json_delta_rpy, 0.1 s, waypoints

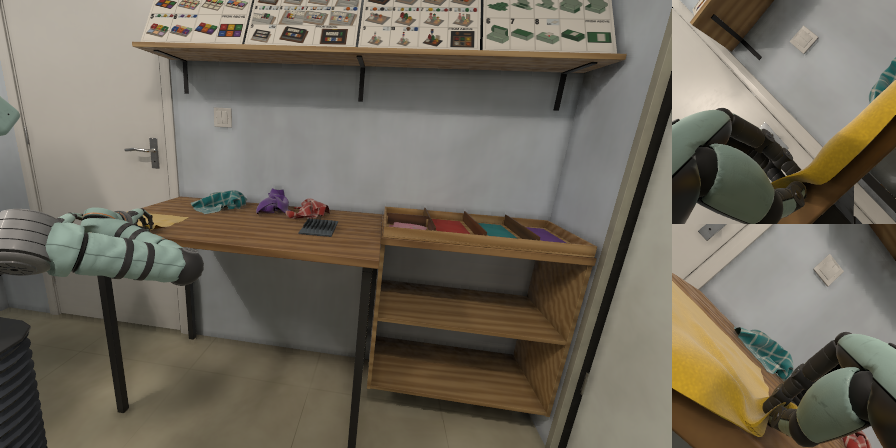R 623 -113 817, 66 0 -75, 75 0 66, 0, tips 8 37 102, 16 41 105, 3 46 105. L 597 88 800, 82 0 -57, -57 0 -82, 4, tips 14 -35 101, 18 -49 103, 4 -54 103. Base. Camera -320 -871 1158, 95 13 -27, 15 -99 6

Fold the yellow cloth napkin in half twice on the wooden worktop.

{"right": {"position": {"x": 0.1, "y": -0.1, "z": 0.4}, "rotation": {"roll": -0.7, "pitch": -0.2, "yaw": 0.0}, "thumb": {"thumb_x": 7.0, "thumb_y": 14.0, "thumb_z": -6.4}, "index": {"index_x": 0.8, "index_y": -11.0, "index_z": -5.1}, "middle": {"middle_x": 0.4, "middle_y": -6.2, "middle_z": -2.9}}, "left": {"position": {"x": 1.0, "y": 0.3, "z": 1.7}, "rotation": {"roll": 0.4, "pitch": 0.5, "yaw": 0.1}, "grip": 0.01, "thumb": {"thumb_x": 0.0, "thumb_y": -2.5, "thumb_z": -0.3}, "index": {"index_x": 0.1, "index_y": 2.7, "index_z": -0.2}, "middle": {"middle_x": 0.0, "middle_y": 2.3, "middle_z": 0.3}}, "base": {"forward": -0.3, "left": 0.0, "turn_left": 0.0}}
